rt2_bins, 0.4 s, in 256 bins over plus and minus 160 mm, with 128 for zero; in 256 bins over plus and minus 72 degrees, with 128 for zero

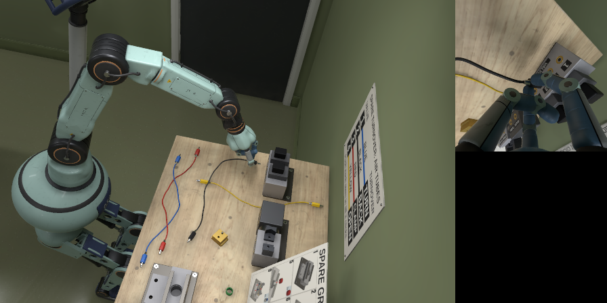R 540 59 85, 41 -4 -91, 91 -8 41, 18, tips 0 28 101, 11 2 143, -11 2 144. Camera 453 -812 1137, 1 65 -76, 99 10 10

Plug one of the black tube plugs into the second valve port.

0 136 135 109 128 124 128 230 128 128 128 128 128 128 128 128 128
